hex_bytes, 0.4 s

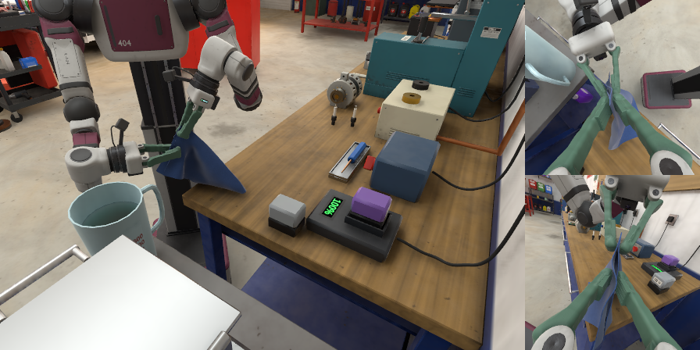R -226 422 680, 88 11 46, 46 0 -89, 4. L -201 376 698, -47 85 -23, -38 4 93, 3. Camera 1453, 0 59 81, 100 0 0

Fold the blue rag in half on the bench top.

800800800800800800E09800800800800800800FFF
